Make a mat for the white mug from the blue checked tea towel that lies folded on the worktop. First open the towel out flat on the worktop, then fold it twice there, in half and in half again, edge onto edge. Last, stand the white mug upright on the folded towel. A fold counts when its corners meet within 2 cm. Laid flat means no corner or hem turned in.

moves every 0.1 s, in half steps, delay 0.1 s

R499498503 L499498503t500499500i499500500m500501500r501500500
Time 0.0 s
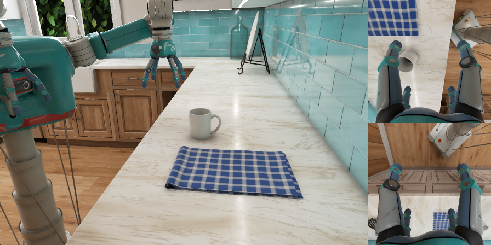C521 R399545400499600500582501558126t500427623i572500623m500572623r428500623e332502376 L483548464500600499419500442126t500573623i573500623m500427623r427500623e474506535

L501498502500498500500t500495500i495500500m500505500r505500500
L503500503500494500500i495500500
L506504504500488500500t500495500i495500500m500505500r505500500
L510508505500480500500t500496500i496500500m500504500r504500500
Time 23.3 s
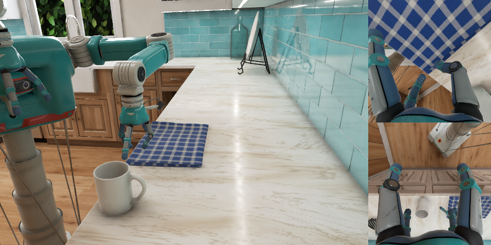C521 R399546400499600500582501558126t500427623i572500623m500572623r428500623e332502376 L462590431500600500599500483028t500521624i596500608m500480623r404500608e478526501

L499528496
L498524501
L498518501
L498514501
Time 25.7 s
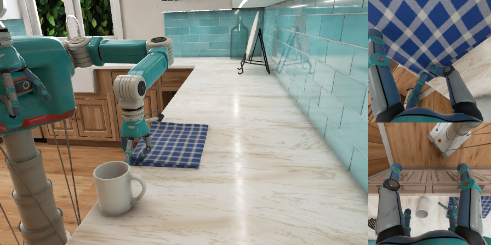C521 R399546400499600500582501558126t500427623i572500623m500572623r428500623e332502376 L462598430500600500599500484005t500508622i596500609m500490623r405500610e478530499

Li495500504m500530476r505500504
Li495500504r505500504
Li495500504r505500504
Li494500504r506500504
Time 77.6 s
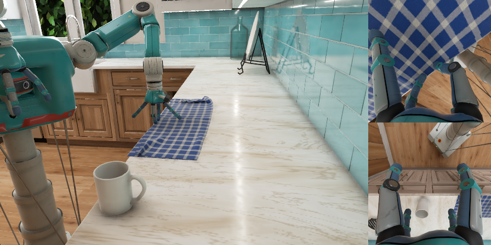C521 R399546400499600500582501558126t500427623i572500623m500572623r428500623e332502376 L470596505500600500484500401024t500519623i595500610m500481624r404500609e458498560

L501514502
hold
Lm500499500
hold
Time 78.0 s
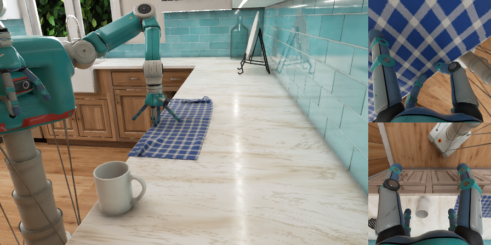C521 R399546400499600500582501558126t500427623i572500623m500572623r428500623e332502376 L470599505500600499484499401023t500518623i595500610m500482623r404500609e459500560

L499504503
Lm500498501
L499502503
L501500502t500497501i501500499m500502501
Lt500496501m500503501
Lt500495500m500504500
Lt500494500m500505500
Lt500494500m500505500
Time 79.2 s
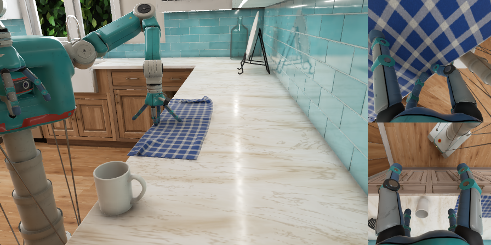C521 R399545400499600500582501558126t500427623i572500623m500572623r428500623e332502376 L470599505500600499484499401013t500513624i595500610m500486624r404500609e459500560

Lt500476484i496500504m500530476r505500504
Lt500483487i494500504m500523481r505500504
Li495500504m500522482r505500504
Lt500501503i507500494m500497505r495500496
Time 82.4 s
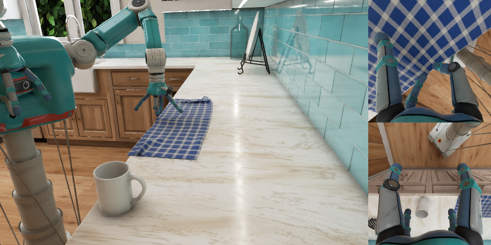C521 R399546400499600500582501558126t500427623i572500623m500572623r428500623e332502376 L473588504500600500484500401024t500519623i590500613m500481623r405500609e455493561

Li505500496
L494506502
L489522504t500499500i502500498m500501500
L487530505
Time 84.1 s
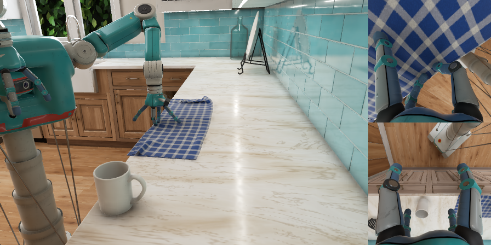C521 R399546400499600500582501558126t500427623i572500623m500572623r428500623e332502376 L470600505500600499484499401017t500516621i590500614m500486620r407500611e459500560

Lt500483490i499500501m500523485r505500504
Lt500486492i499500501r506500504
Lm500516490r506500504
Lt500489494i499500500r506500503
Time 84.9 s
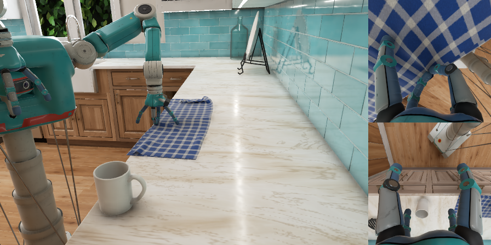C521 R399545400499600500582501558126t500427623i572500623m500572623r428500623e332502376 L470600505500600500484500401000t500508619i584500618m500496617r420500619e460500560

Lt500483489i494500503m500521484r503500502
L499486498500500500500t500483489i495500503m500522484
L504468499t500483488i496500502m500522483
L514456497
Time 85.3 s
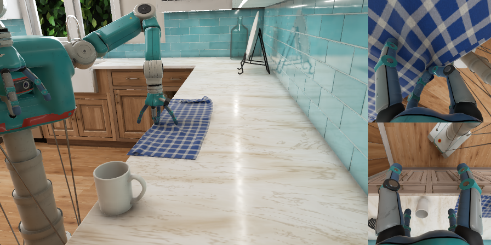C521 R399545400499600500582501558126t500427623i572500623m500572623r428500623e332502376 L470599505500600500484500401000t500507621i578500621m500496618r424500622e459499560

L528450495
L532452495t500482487
L530460496
L518476498
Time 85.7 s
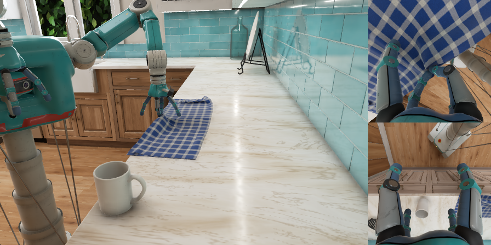C521 R399546400499600500582501558126t500427623i572500623m500572623r428500623e332502376 L475589504500600500484500401000t500508622i576500622m500497618r424500622e456495561

L506490500
hold
hold
hold
hold
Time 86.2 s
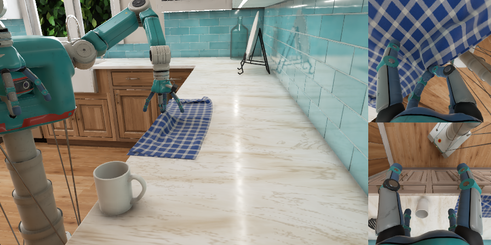C521 R399545400499600500582501558126t500427623i572500623m500572623r428500623e332502376 L477586504500600500484500401000t500508622i575500622m500497618r424500622e455494561

L515480499
L532458495
L551440493
L563430493
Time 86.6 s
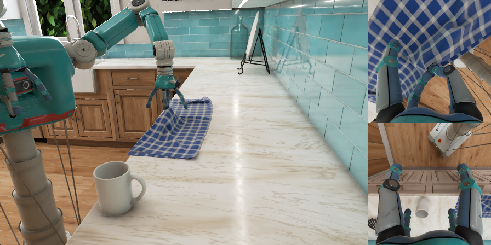C521 R399545400499600500582501558126t500427623i572500623m500572623r428500623e332502376 L482580503500600500484500401000t500508622i575500622m500497618r424500622e455494561

L573430490
L581436489
L589450489
L595464487
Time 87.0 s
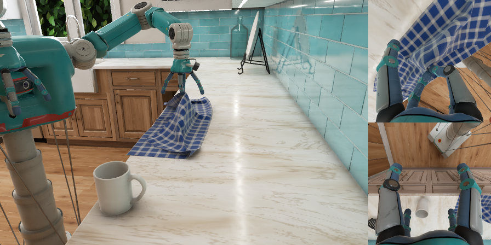C521 R399545400499600500582501558126t500427623i572500623m500572623r428500623e332502376 L499566501500600500484500401000t500508622i575500622m500497618r424500622e458498560

L599480485
L600494485
L600506485501502497500
L599514485501502496500
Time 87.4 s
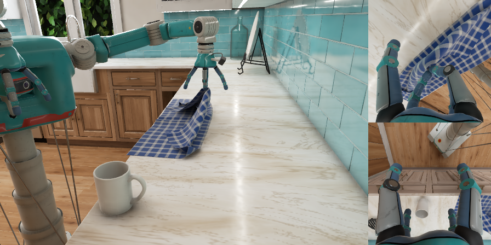C521 R399546400499600500582501558126t500427623i572500623m500572623r428500623e332502376 L521563497499600500484499401000t500508622i575500622m500497618r424500622e470515551

L597524486499500492500
L593536487498500488500
L587550487499500484500
L579560490499500477500
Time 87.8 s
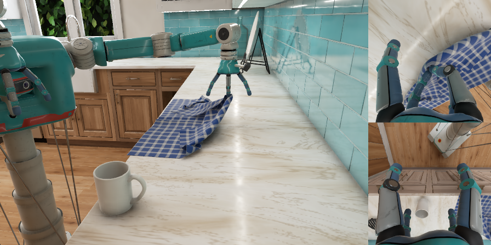C521 R399546400499600500582501558126t500427623i572500623m500572623r428500623e332502376 L542570494504600498483499401000t500508622i575500622m500497618r424500622e478527534

L573566492497500473500
L570568493497500472500
L559558493497500473500
L549546494496500476500
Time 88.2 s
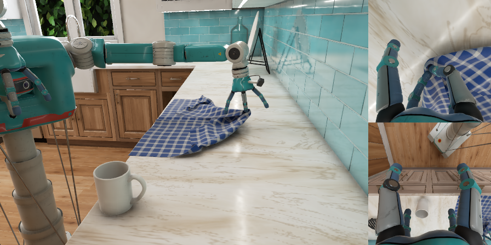C521 R399546400499600500582501558126t500427623i572500623m500572623r428500623e332502376 L558585492520598496484500401000t500508622i575500622m500497618r424500622e479534522

L539534495496500476500
L529524499497500480500
L515512501
L504502501499500496500
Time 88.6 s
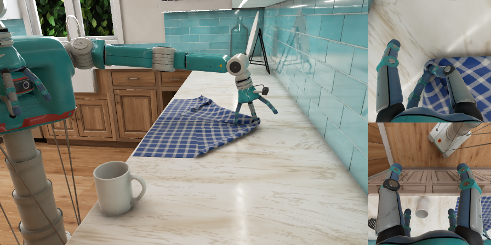C521 R399546400499600500582501558126t500427623i572500623m500572623r428500623e332502376 L565593490534594494484500401000t500508622i575500622m500497618r424500622e479539519

hold
hold
hold
hold
Lt500484488i502500499m500518486r498500499
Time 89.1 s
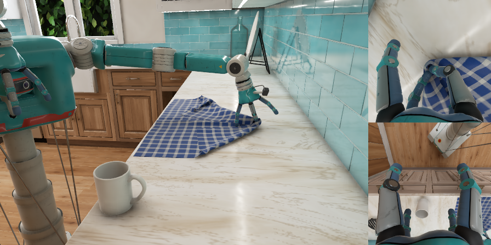C521 R399546400499600500582501558126t500427623i572500623m500572623r428500623e332502376 L566593490535593494484500401000t500508622i575500622m500497618r424500622e479539519

Lt500494495i510500495m500506496r490500495
Lt500507500i512500494m500490503r485500491
Lt500511502i514500491m500483505r487500492
Lt500512502i510500493m500481505r492500494
Lt500507502i505500496m500489503r493500494
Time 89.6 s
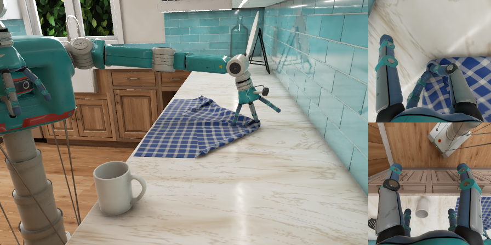C521 R399546400499600500582501558126t500427623i572500623m500572623r428500623e332502376 L566593490535593494484500401010t500513622i588500616m500491620r412500615e479539519

Lt500502500i504500496m500496501r496500497
Li504500497r494500495
L496484501t500499500i505500496r494500495
L491462503r497500497
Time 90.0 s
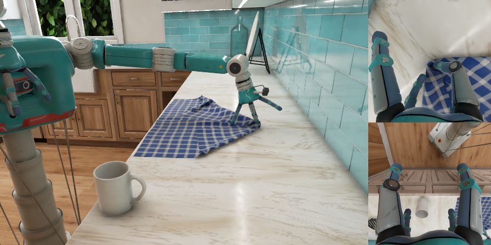C521 R399546400499600500582501558126t500427623i572500623m500572623r428500623e332502376 L566593490535593494484500401027t500520623i592500612m500480623r408500612e479539519

L472448499499498503500
L447444488499490509500
L429454478498484513500
L416474470498480518500
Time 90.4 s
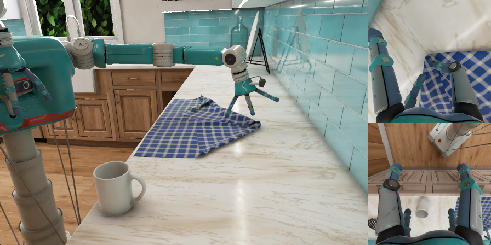C521 R399545400499600500582501558126t500427623i572500623m500572623r428500623e332502376 L560583489533594495487499401026t500520623i596500609m500480623r404500609e479534527

L410488465496478520500
L409492463497478522500
L409490463499478522500
L409490463499476522500
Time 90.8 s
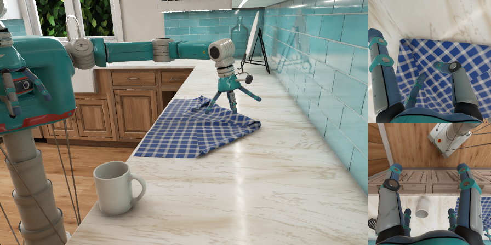C521 R399546400499600500582501558126t500427623i572500623m500572623r428500623e332502376 L540580482520598497503496400026t500520623i596500609m500480623r404500608e478531534

L412490465501476521500
L415490468500478519500
L431492473501482515500
L454494484501488510500
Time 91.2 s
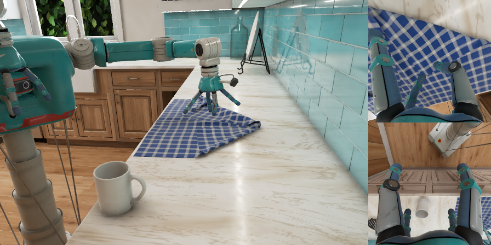C521 R399546400499600500582501558126t500427623i572500623m500572623r428500623e332502376 L520578474505600499521498402026t500520623i596500609m500480623r404500608e478531534

L473496490500494506500
L490496497
hold
hold
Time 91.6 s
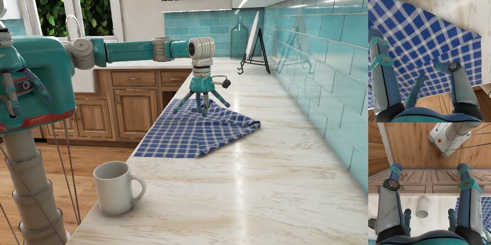C521 R399546400499600500582501558126t500427623i572500623m500572623r428500623e332502376 L514578471501600500527500404026t500520623i596500609m500480623r404500608e478531534

hold
L482500491500494500500
L462506481500488500500
L438512468500480500500
L420516458500472500500
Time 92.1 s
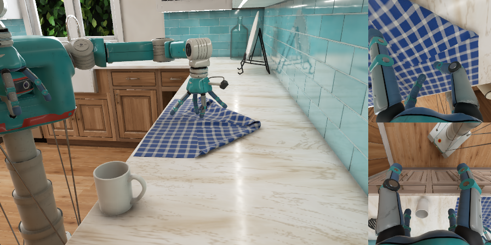C521 R399546400499600500582501558126t500427623i572500623m500572623r428500623e332502376 L510578469500600500531500405026t500520623i596500609m500480623r404500608e478532534

L411518450500468500500
L409516449500468500500
L407516451500468500500
L407518451500466500500
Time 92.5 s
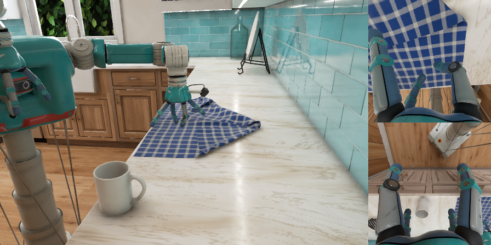C521 R399546400499600500582501558126t500427623i572500623m500572623r428500623e332502376 L491583458501600500552500414026t500520623i596500609m500480623r404500608e479536529

L407518449498466501500
L410520453499468503500
L429534461501474502500
L450548473500482500500
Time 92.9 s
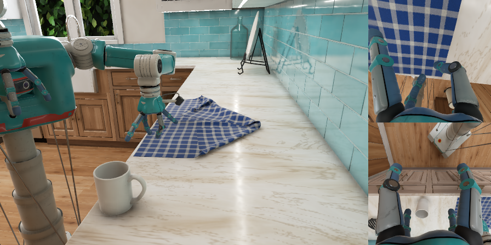C521 R399546400499600500582501558126t500427623i572500623m500572623r428500623e332502376 L471588447500600500571500430026t500520623i596500609m500480623r404500608e479542519

L473544488500490500500
L491532499
L498524501
L499522503
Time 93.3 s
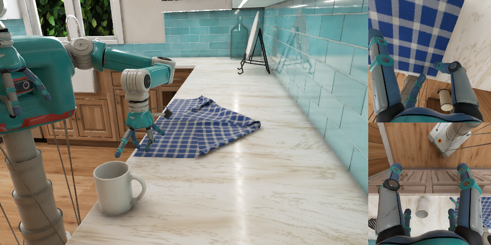C521 R399546400499600500582501558126t500427623i572500623m500572623r428500623e332502376 L464597443500600500577500437026t500519623i596500609m500480623r404500608e477549514

L501512502
hold
hold
L490504491t500502501m500500501
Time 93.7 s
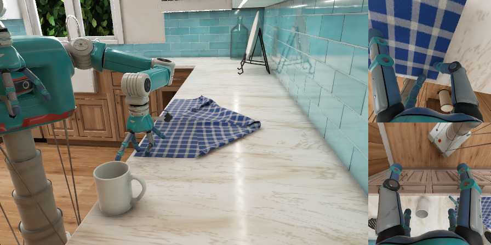C521 R399545400499600500582501558126t500427623i572500623m500572623r428500623e332502376 L464599443500600500577500437025t500519623i596500609m500480623r404500608e477550514

L481504477
L476502468m500499501
L476502466t500503501
L477504470m500498501
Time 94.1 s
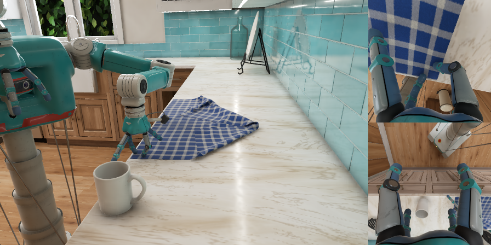C521 R399546400499600500582501558126t500427623i572500623m500572623r428500623e332502376 L461599439500600500577500437023t500518623i596500609m500482623r404500608e476551509

L481504475t500503501
L488504485m500497501
Lt500503502
L498504501
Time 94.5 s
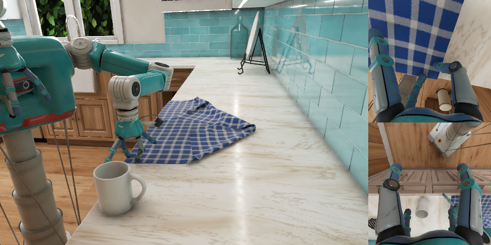C521 R399545400499600500582501558126t500427623i572500623m500572623r428500623e332502376 L458599433500600500577500437024t500519622i596500609m500481623r404500608e475552503

Lm500497502
Lt500504502
L498500501m500497502
L499476503t500505501m500496501
L506450506500498500500t500504501
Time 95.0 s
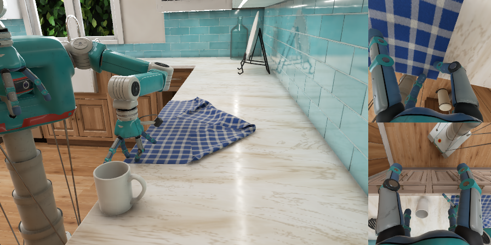C521 R399546400499600500582501558126t500427623i572500623m500572623r428500623e332502376 L457599433500600500577500437027t500521624i596500609m500480624r404500608e475552503

L531442528500490500500t500500499m500500499
L556454553500480500500t500498499
L573474566500472500500t500497499m500502499
L579490570500470500500
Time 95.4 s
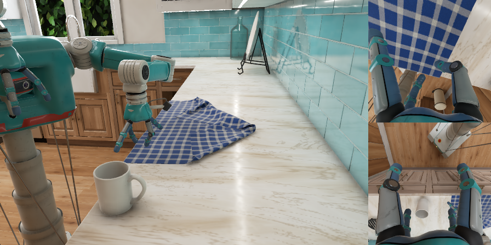C521 R399546400499600500582501558126t500427623i572500623m500572623r428500623e332502376 L464589439500600500582500443030t500522624i596500609m500478623r404500608e478546509

L582498573500470500500
L582498573500470500500
L580498574500470500500
L580498572500470500500
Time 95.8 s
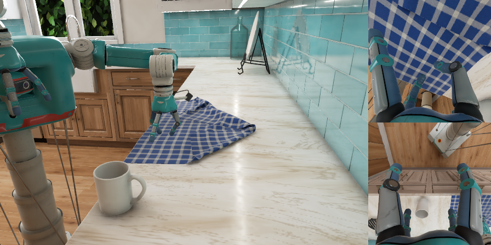C521 R399546400499600500582501558126t500427623i572500623m500572623r428500623e332502376 L482588454500600500593500464027t500520623i596500609m500479623r404500608e478541527

L582498571500470500500
L582498571502470499500
L576498569502472499500
L568498561499476498500
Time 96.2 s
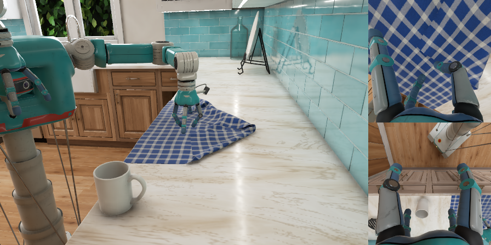C521 R399546400499600500582501558126t500427623i572500623m500572623r428500623e332502376 L503588472499600500599501489027t500520623i596500609m500479623r404500608e477535539

L547498545499482498500
L528498526500488500500
L512498511
hold
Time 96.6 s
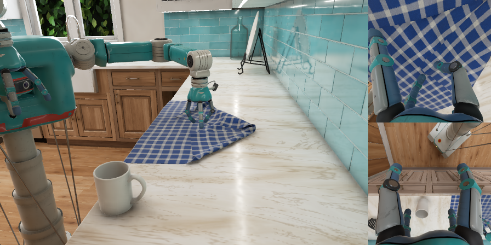C521 R399546400499600500582501558126t500427623i572500623m500572623r428500623e332502376 L512589481499600500600501501027t500520623i596500609m500479623r404500608e475532543

hold
hold
hold
L496520501499504498500
L494540502501506497500
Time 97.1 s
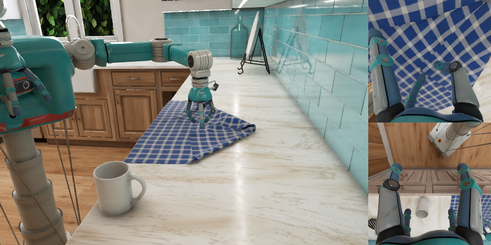C521 R399546400499600500582501558126t500427623i572500623m500572623r428500623e332502376 L512589480500600500600500501027t500520623i596500609m500479623r404500608e475532543

L496538501502506499500
L498528501
L498522501
L499518503
